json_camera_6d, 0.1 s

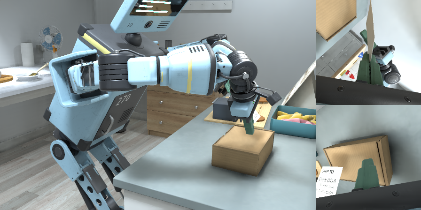R 265 71 904, 28 79 55, -46 61 -64, 0. L 249 -38 1020, 8 57 -82, 45 -75 -48, 0. Base. Camera 447, 1 -96 -27
{"right": {"position": [0.265, 0.071, 0.904], "rotation": [0.842, 0.073, -0.535, -0.461, 0.613, -0.642], "gripper": 0.000}, "left": {"position": [0.249, -0.038, 1.020], "rotation": [0.888, 0.335, 0.316, 0.454, -0.750, -0.481], "gripper": 0.000}, "base": [0.000, 0.000, 0.000]}

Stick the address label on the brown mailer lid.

{"right": {"position": [0.265, 0.071, 0.904], "rotation": [0.842, 0.074, -0.535, -0.461, 0.613, -0.642], "gripper": 0.004}, "left": {"position": [0.261, -0.018, 1.008], "rotation": [0.850, 0.390, 0.354, 0.525, -0.684, -0.506], "gripper": 0.000}, "base": [0.000, 0.000, 0.000]}
